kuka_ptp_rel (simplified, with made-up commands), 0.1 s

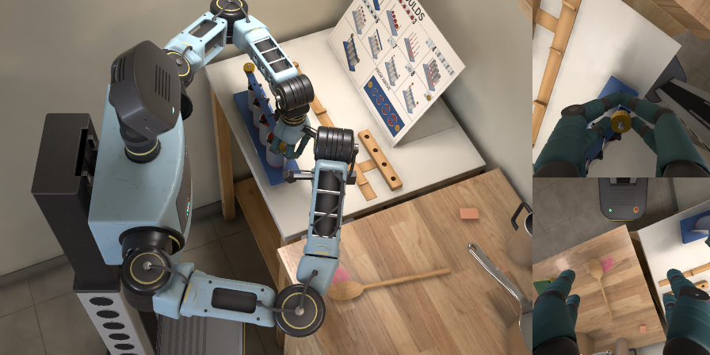R joints 85 17 -65 100 89 -114 -8, 411 -17 268, 0 0 -100, 0 100 0, 112, tips 19 -66 131, 19 66 131, -19 66 131, -19 -66 131. L joints 56 64 -60 134 -101 99 -63, 351 211 138, 0 0 -100, -62 -79 0, 0, tips 19 3 128, 19 -7 128, -19 -20 130, -19 19 130. Torso joints 773. Base. Camera 276 -747 1550, 1 53 -85, 100 -1 0

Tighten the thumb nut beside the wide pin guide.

; hold
